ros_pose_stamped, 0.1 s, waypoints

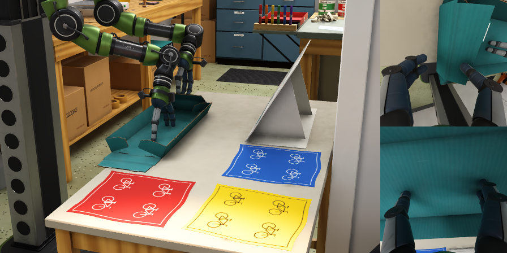R 476 -95 16, 0 0 -100, 0 100 0, 126, tips 0 -75 145, 12 74 147, -12 74 146. L 452 174 73, 0 -34 -94, 0 -94 34, 64, tips 0 42 146, 12 -40 146, -12 -40 147. Base. Camera 1119 -1645 621, -31 89 -34, 95 33 -1
right_pose: {position: {x: 0.4764, y: -0.0950, z: 0.0163}, orientation: {x: -0.001, y: 1.000, z: 0.002, w: 0.000}}
right_gripper: {position: 0.1261}
right_thumb: {thumb_x: 0.0000, thumb_y: -0.0753, thumb_z: 0.1455}
right_index: {index_x: 0.0115, index_y: 0.0739, index_z: 0.1468}
right_middle: {middle_x: -0.0115, middle_y: 0.0738, middle_z: 0.1465}
left_pose: {position: {x: 0.4518, y: 0.1737, z: 0.0732}, orientation: {x: 0.985, y: 0.000, z: -0.001, w: 0.171}}
left_gripper: {position: 0.0643}
left_thumb: {thumb_x: 0.0000, thumb_y: 0.0416, thumb_z: 0.1455}
left_index: {index_x: 0.0115, index_y: -0.0396, index_z: 0.1465}
left_middle: {middle_x: -0.0115, middle_y: -0.0399, middle_z: 0.1467}
base: {forward: 0.0000, left: 0.0000, turn_left: 0.000}

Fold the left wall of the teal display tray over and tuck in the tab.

right_pose: {position: {x: 0.4754, y: -0.0958, z: 0.0111}, orientation: {x: -0.002, y: 1.000, z: 0.004, w: -0.002}}
right_gripper: {position: 0.1169}
right_thumb: {thumb_x: 0.0000, thumb_y: -0.0710, thumb_z: 0.1476}
right_index: {index_x: 0.0115, index_y: 0.0711, index_z: 0.1480}
right_middle: {middle_x: -0.0115, middle_y: 0.0708, middle_z: 0.1483}
left_pose: {position: {x: 0.4521, y: 0.1719, z: 0.0655}, orientation: {x: 0.982, y: 0.000, z: -0.001, w: 0.187}}
left_gripper: {position: 0.0671}
left_thumb: {thumb_x: 0.0000, thumb_y: 0.0447, thumb_z: 0.1461}
left_index: {index_x: 0.0115, index_y: -0.0400, index_z: 0.1465}
left_middle: {middle_x: -0.0115, middle_y: -0.0406, middle_z: 0.1466}
base: {forward: -0.0001, left: 0.0000, turn_left: 0.000}
